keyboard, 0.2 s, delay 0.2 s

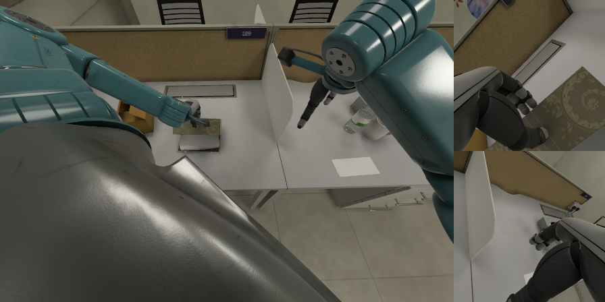R 217 275 281, 0 100 0, 69 0 73, 96, tips 15 -12 123, 21 106 124, 4 106 125. L -126 481 431, 0 99 14, -3 14 -99, 33, tips 15 -23 124, 21 -71 125, 4 -71 125. Camera 609, 0 86 51, 100 0 0

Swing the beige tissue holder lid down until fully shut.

L> f2 s4 i2 x1
